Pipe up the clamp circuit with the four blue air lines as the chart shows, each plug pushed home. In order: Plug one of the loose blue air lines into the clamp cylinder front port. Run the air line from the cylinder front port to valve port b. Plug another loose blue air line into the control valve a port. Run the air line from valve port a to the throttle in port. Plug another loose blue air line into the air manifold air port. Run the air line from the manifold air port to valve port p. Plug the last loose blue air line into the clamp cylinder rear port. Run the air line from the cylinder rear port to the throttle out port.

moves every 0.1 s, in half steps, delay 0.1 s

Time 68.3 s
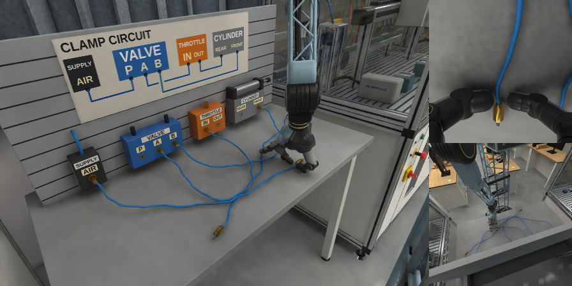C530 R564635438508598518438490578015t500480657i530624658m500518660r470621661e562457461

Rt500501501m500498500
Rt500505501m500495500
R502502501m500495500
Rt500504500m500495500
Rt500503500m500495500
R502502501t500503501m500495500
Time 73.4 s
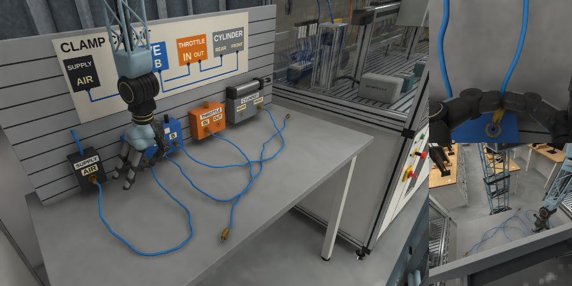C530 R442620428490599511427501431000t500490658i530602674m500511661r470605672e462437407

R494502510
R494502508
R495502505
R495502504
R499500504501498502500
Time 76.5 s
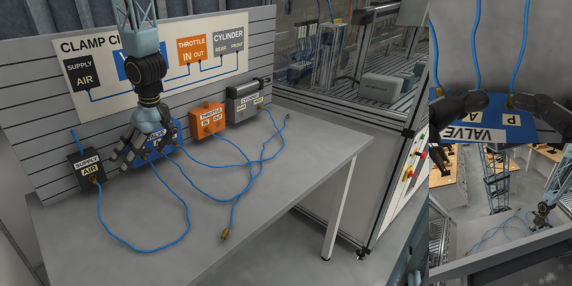C530 R450607433490598515424502435026t500474657i530625657m500524660r470625657e465425409

R605494556496524493500
R603500559495522491500
R598498560497522490500
R598498560498522492500
R601502557498522492500
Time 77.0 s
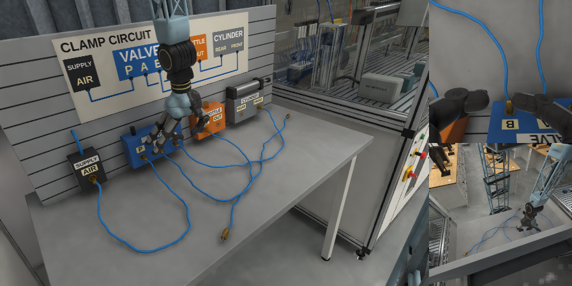C530 R475605447499599513413505451026t500474658i530625657m500524660r470625657e477421422

R601502557498522492500
R597500556498522492500
R594500555498524492500
R594502555498524492500
R595500552498522492500
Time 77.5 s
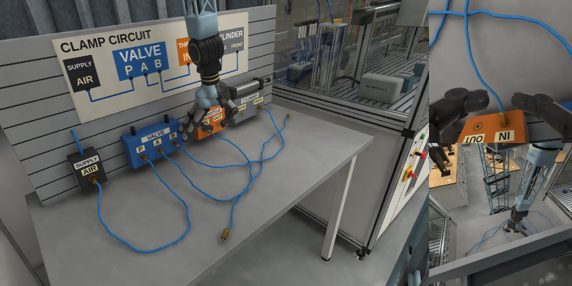C530 R501605461507599510405510470026t500474658i530625657m500524660r470625657e491422435

R595498552498522492500
R597496552498522492500
R598498554498522492500e555508535
R598498556498522494500e555510533
R600500555498524494500
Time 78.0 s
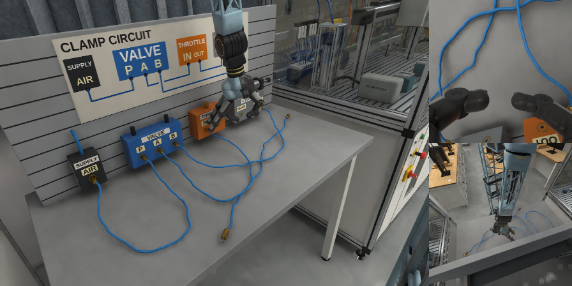C530 R526605474515599506402516488026t500474658i530625657m500524660r470625657e506423445

R603502557496524493500
R606504560496522493500
R606504562498522492500
R605502558498522492500
R604498554498522492500
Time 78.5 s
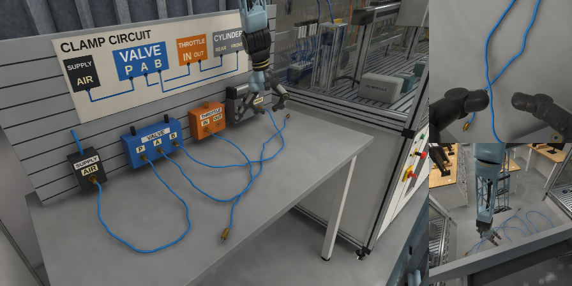C530 R550605488521598500402521506026t500474658i530625657m500524660r470625657e521428453

R604494554498522492500
R603498557500522492500
R599502558500522492500e546542516
R596506563498522492500e550552515
R594512563498522492500e552560515
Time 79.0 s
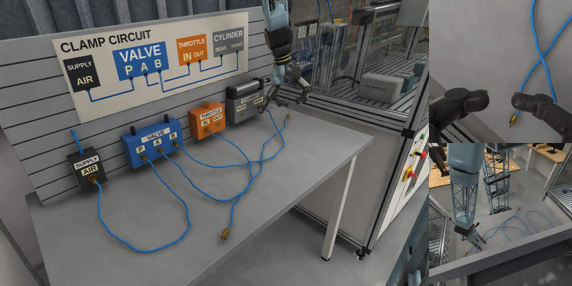C530 R578605503527596493408528526026t500474658i530625657m500524660r470625657e535436458

R588522565498522494500
R582532562498522494500
R559536550500520494500
R535534536500516494500
R511520518501508496500
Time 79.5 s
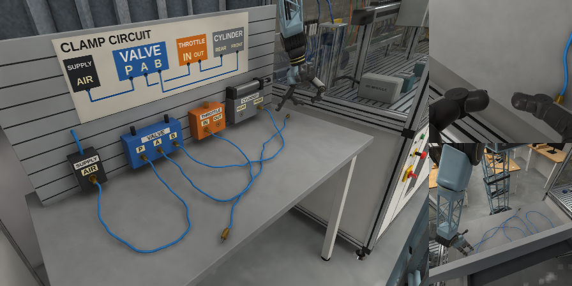C530 R598612518530594485416533543026t500474658i530625657m500524660r470625657e550455460

hold
R500498500502500499500
hold
R500504500
R499528498
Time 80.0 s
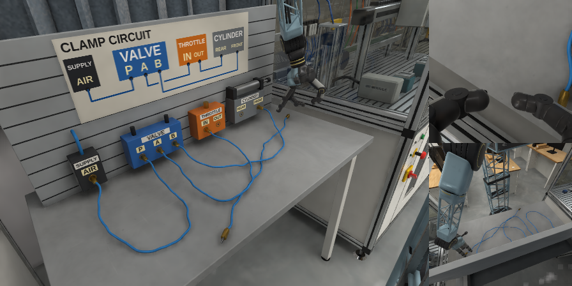C530 R599613519531594484418534545026t500474658i530625657m500524660r470625657e551460460

R501552498
R503556497
R504542499
R504522499
R510510493
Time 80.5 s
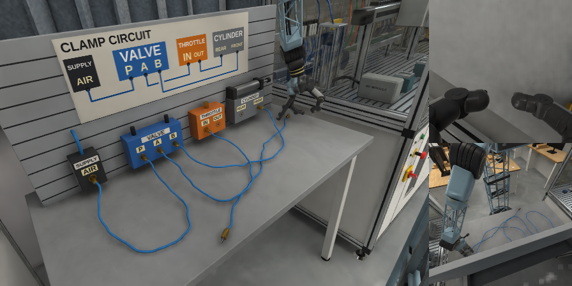C530 R599623519531594484418535545026t500474658i530625657m500524660r470625657e554471458

R523500487
R538498479e507488502
R549498474r500502498e516486504
R548496472r500500499
R531486483
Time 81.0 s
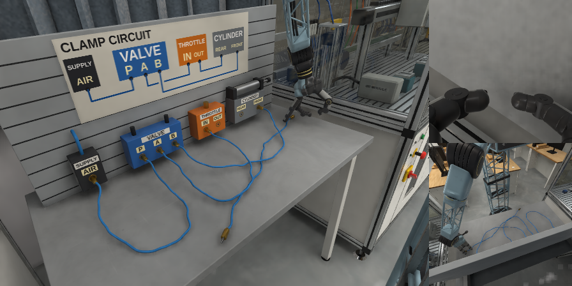C530 R608624514531594484418534545026t500474658i530625657m500524660r470625657e556470459

R506472498r500501499
R486464510508500506500r500503497
R480464510513500511500r500503497
R480460512516500514500r500504496
R478464512517500516500r500503497
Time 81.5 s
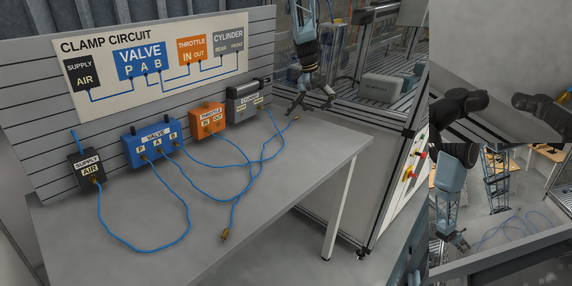C530 R607617515526596491416527547026t500474658i530625657m500524660r470620661e558459461

R474480520519498517500r500503497
R469502523522498519500
R465514524522498521500
R464514527522500521500r500503497
R462514527522500521500
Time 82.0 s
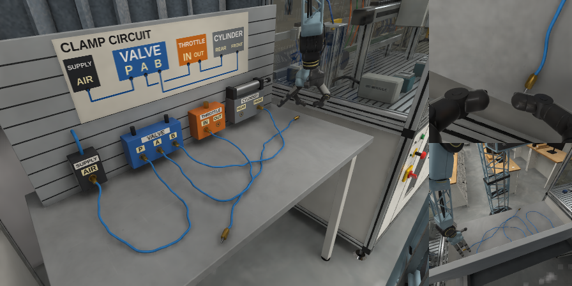C530 R600615521511599508413506548026t500474658i530625657m500524660r470619662e569447462

R462514527522498521500r500503497
R462516527r500503497
R465516522506500507500
R471510514
R488504503
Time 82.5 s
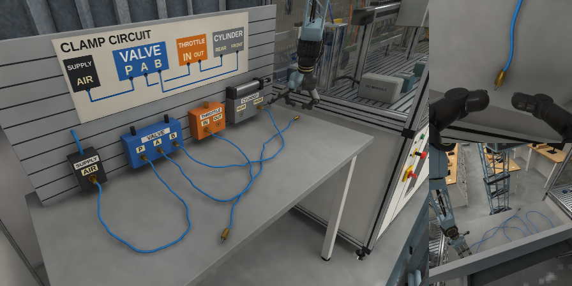C530 R590619527500598520413491548026t500474658i530625657m500524660r470616665e581448461

Rr500506495
hold
R498504501500502500500t500502500m500499500r500509492
R495520497500516500500t500505500m500496500
R493538496502530499500t500502499i500499501m500497499r500505495
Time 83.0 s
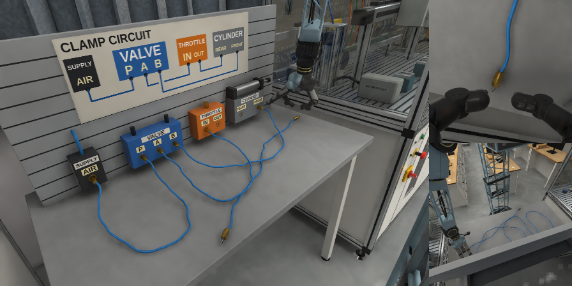C530 R589620528500598520413490549026t500474658i530625657m500523660r470619662e581449461

R488554495502540499500t500500501i500499500m500500501r500505496
R484560496500540500500t500502501i500500499m500498501
R485552498500528500500t500502499i500498501m500496498r500504497
R489540499502514499500t500501500i500501499m500499500r500503497
R498524499t500501499i500501500m500498499
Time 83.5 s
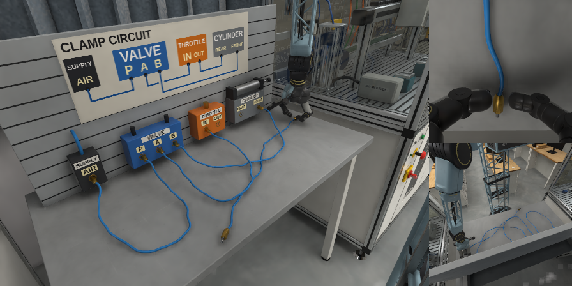C530 R587632527505598519431490571019t500478658i530623657m500520660r470622659e569462460

R499516496t500504498i500498502m500494498r500498501
Rt500499500i500500501m500499500r500501499
Rt500500501m500502501
Ri500502498
Rt500499502r500501499
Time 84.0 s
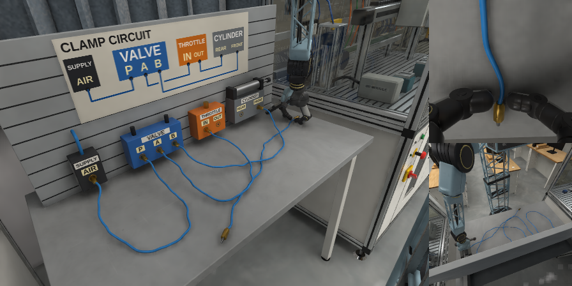C530 R586635527506598520432490573015t500480657i530624658m500518659r470624657e568466460

Rt500500502m500499501
R502502499t500504501m500496501
R502504501m500495500
Rt500504501m500495500
R501504502t500503501m500495500
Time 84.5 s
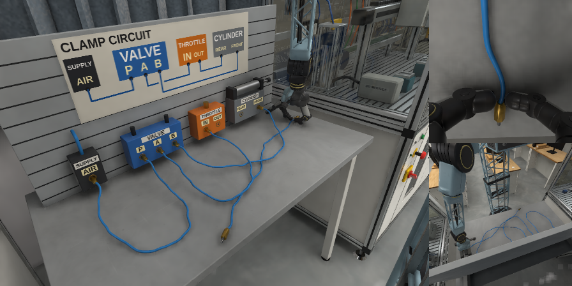C530 R586635526506598520432490573010t500482657i530625657m500516660r470624657e568466460

R501504502t500503501m500495500
R502504501t500503501m500495500
R503504503t500498501m500495500
R504502501m500494500
R506496498m500494499
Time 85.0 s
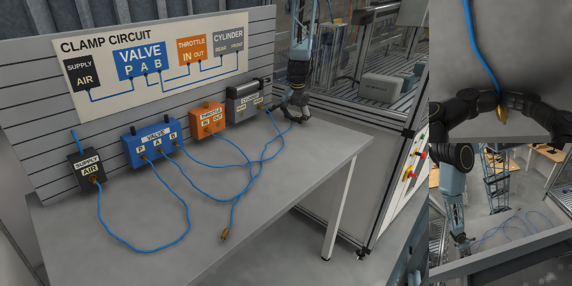C530 R587635527506598520432490573000t500486658i530625657m500510661r470624657e568466460

R509488493500498500500m500494499
R510472493499488498500t500505498i500498502m500494496r500498502
R511456495499478498500t500508496i500494505m500490493r500493505
R513442494499470498500i500493506r500493506
R512434492498464499500t500508496i500492506m500489493r500492506
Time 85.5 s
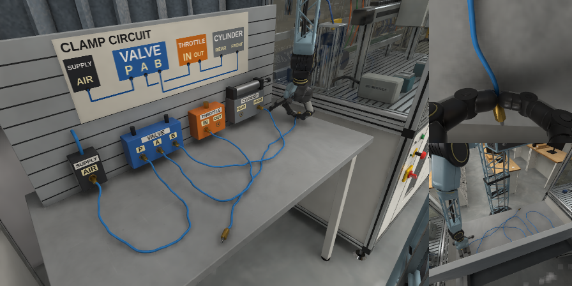C530 R589629526505598520425491565000t500484658i530621660m500507661r470620660e572460461

R505430488498462499500t500509496i500492506m500488492r500492506
R493432481497462497500t500510495i500492506m500486491r500492506
R476442472497462497500t500511494i500492505m500485490r500492505
R461454463498460499500i500492505r500492505
R451472460498460499500i500492505r500492505
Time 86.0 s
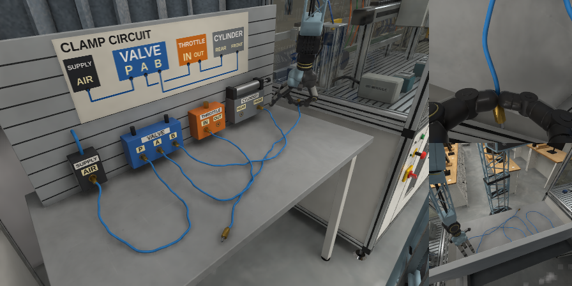C530 R587613521501598520407493537000t500485658i530609668m500507661r470609669e580441461

R449486458498462499500i500492505r500492505
R445496457499462496500t500510495i500492504r500492504
R442500454499462496500t500508496i500494503m500489493
R441500452498462499500t500505497i500501500m500492495r500501499
R441500450498462499500t500505498i500507496m500493496r500508496
